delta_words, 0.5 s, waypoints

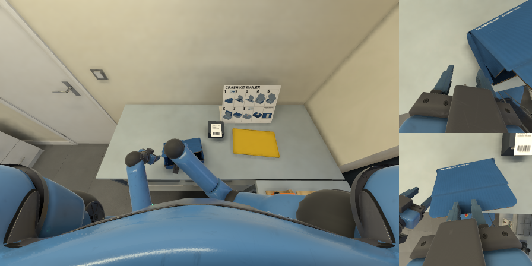R -108 661 297, -6 93 37, 99 0 17, 28. L -282 774 321, 6 88 46, 89 17 -43, 56. Base. Head 0 58. Camera 904, 0 85 53, 100 0 0

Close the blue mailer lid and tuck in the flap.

R right 0 L right 11 down 6 away 9 tipnear 7 cw 20 tipleft 2 B500500500
